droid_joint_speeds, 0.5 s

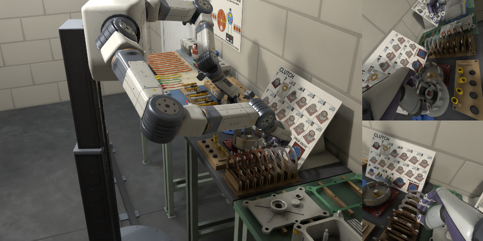R joints 48 59 -65 94 84 -39 12, 561 -234 1036, -13 36 -92, 94 34 0, 10, tips 15 35 124, 24 59 126, 6 59 125, -10 40 66, -21 39 59. L joints 79 39 -116 120 24 -54 82, 447 73 1006, -1 0 -100, -89 46 0, 37, tips 15 -11 125, 16 -82 126, 7 -44 63, -10 -42 56, -22 -41 51. Torso joints 899. Base. Camera 291 -1412 1746, -2 89 -46, 100 1 -2

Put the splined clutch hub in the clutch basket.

[0.00, 0.00, 0.00, 0.01, -0.01, 0.00, 0.01, 0.90, 0.000, 0.000, 0.000, 0.000, 0.000, 0.000, 0.000, 0.000, 0.000, 0.000, 0.000, 0.000, 0.000, 0.000, 0.000, -0.01, -0.38, 0.09, -0.59, 0.29, 0.17, -0.14, 0.77, 0.000, 0.000, 0.000, 0.000, 0.000, 0.000, 0.000, 0.000, 0.000, 0.000, 0.000, 0.000, 0.000, 0.000, 0.000, 0.001, 0.000, 0.000, 0.000]
